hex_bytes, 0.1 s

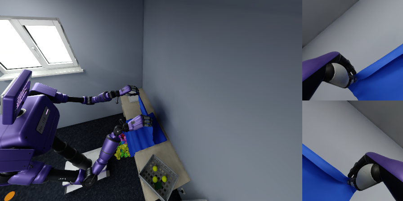R 47 966 637, 76 57 30, 53 -82 21, 3, tips 27 71 218, 38 99 221, 7 101 219, -22 92 213, -48 95 191. L -132 967 1088, 76 57 30, -53 82 -21, 1, tips 27 -84 214, 37 -112 219, 7 -109 220, -22 -106 213, -48 -109 191. Camera 2450, 5 70 71, 100 -8 0

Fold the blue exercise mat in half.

800800800800800800FFF800800800800800800800800800800800800800800800800800800800800800FFF800800800800800800800800800800800800800800800
